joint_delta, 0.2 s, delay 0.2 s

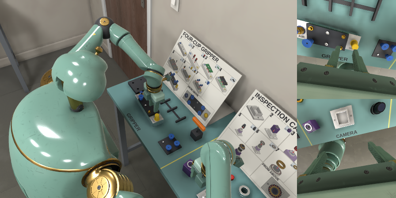R joints 132 78 -105 130 145 -120 93, 375 -333 996, -1 0 -100, 0 -100 0, 110. L joints 123 31 -119 113 -102 80 -130, 458 131 898, 0 1 -100, -3 -100 -1, 33. Torso joints 246. Base. Camera 30 -563 1828, 34 59 -73, 87 -50 0

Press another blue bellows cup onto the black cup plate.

R500501500500500501499500 L442340544388505496579500
